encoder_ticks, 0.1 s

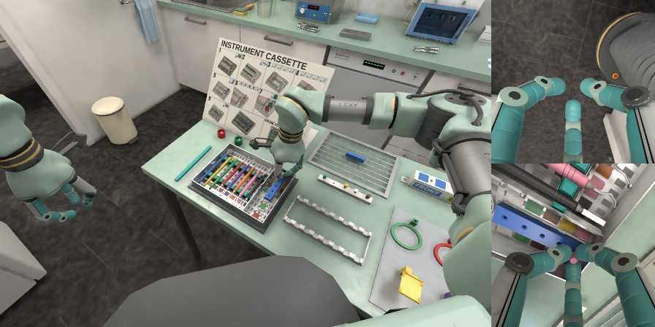R joints 82 41 -95 100 -128 98 -104, 500 -210 33, 0 -1 -100, 70 -72 0, 7, tips 0 -11 146, 10 6 147, -11 6 147. L joints 101 60 -99 120 -119 105 -66, 419 291 144, 0 -1 -100, -4 -100 1, 20, tips 0 18 146, 16 -9 147, -15 -9 147. Torso joints 418. Base. Head -11 49. Camera 103 -15 567, 64 -13 -75, -20 -98 0
2986,2513,967,3189,597,3159,866,7,0,-11,146,10,6,147,-11,6,147,3193,2726,919,3414,698,3244,1300,20,0,18,146,16,-9,147,-15,-9,147,418,0,0,2048,1918,2601

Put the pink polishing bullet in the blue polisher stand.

2986,2513,967,3188,597,3159,866,8,0,-12,146,11,7,147,-12,7,147,3193,2726,919,3414,698,3244,1300,20,0,19,147,15,-9,146,-15,-9,147,418,0,0,2048,1918,2601
